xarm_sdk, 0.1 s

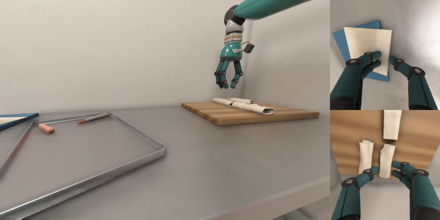R 602 -427 949, 0 0 -100, -7 100 0, 29, tips 0 -24 146, 12 23 146, -12 23 146. L 529 315 875, 34 -8 -94, -91 21 -35, 16, tips 0 17 145, 12 -16 147, -12 -16 147. Base. Head -18 12. Camera 183 -29 956, 93 -30 -21, -31 -95 0
right.set_servo_cartesian([601.9, -427.3, 949.1, -180.0, -0.1, -175.9])
right.set_gripper_position(197)
right.move_thumb(0.0, -23.7, 145.7)
right.move_index(11.5, 22.6, 146.3)
right.move_middle(-11.5, 22.5, 146.3)
left.set_servo_cartesian([529.1, 315.4, 874.6, -159.4, 0.2, -103.1])
left.set_gripper_position(109)
left.move_thumb(0.0, 17.1, 145.4)
left.move_index(11.5, -15.9, 146.7)
left.move_middle(-11.5, -16.4, 146.5)
base.move(0.0, 0.0, 0.0)
head.move(-17.9, 12.0)

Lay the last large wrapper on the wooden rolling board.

right.set_gripper_position(201)
right.move_thumb(0.0, -24.0, 145.8)
right.move_index(11.5, 22.8, 146.4)
right.move_middle(-11.5, 23.2, 146.4)
left.set_servo_cartesian([528.9, 316.7, 873.4, -159.4, 0.2, -103.1])
left.set_gripper_position(113)
left.move_thumb(0.0, 17.7, 145.4)
left.move_index(11.5, -16.3, 146.8)
left.move_middle(-11.5, -16.8, 146.6)
base.move(0.1, -0.1, 0.0)
